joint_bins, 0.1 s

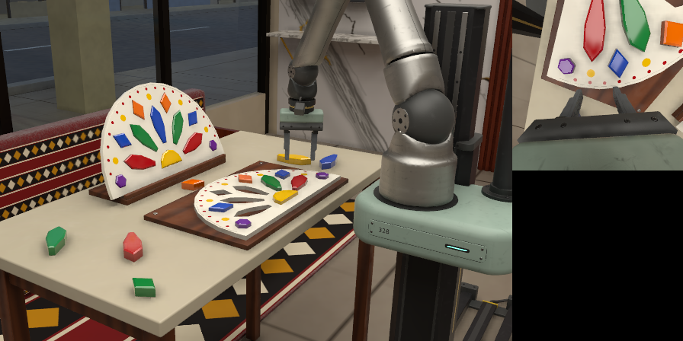R joints 122 28 3 121 -3 31 -147, -168 -377 66, 0 0 -100, 50 -87 0, 56. Torso joints 489. Base. Camera 1150 330 527, -80 -51 -32, -54 84 1

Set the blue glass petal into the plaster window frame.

135 131 124 121 132 132 130 131 128 128 128 128
